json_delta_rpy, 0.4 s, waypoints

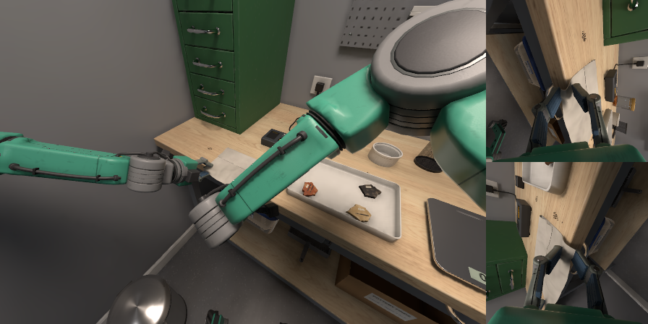R 449 27 9, 77 -26 -59, -56 19 -81, 20. L 532 190 7, 72 -37 -59, 52 -27 81, 20. Base. Head 8 42. Camera 127 15 418, 74 10 -67, 13 -99 0

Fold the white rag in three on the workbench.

{"right": {"position": {"x": -4.1, "y": 1.9, "z": -2.8}, "rotation": {"roll": 0.0, "pitch": 0.0, "yaw": -0.2}}, "left": {"position": {"x": -5.7, "y": 3.4, "z": -0.8}, "rotation": {"roll": 0.1, "pitch": 0.0, "yaw": 0.0}}, "base": {"forward": 0.1, "left": 0.1, "turn_left": 0.0}, "head": {"pan": -0.2, "tilt": -0.1}}
